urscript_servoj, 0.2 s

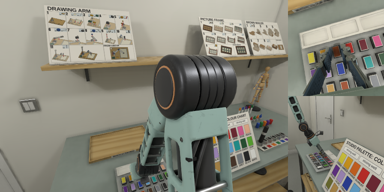R joints 11 16 10 147 10 -13 -12, 443 -11 43, 51 -1 -86, 0 -100 1, 25. Torso joints 343. Base. Camera 7 105 666, 87 -30 -39, -33 -95 0
servoj([0.1990, 0.2758, 0.1787, 2.5571, 0.1708, -0.2277, -0.2171])
rq_move(209)
set_torso([0.343])
set_base([0.000, 0.000, 0.0000])

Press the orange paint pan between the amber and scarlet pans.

servoj([0.1957, 0.2762, 0.1764, 2.5566, 0.1732, -0.2269, -0.2195])
rq_move(194)
set_base([0.000, 0.000, 0.0001])
